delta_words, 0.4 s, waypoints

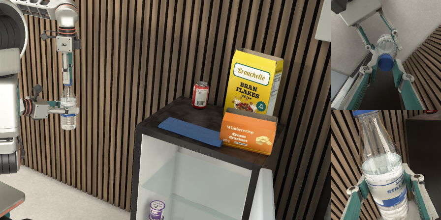R -345 653 1432, 74 22 64, 65 1 -76, 61. L -352 519 1425, 0 100 0, 1 0 100, 30. Camera 1482, 4 40 91, 100 -9 0

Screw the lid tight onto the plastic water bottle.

R near 1 tipright 1 close 9 L right 0 cw 56 close 30
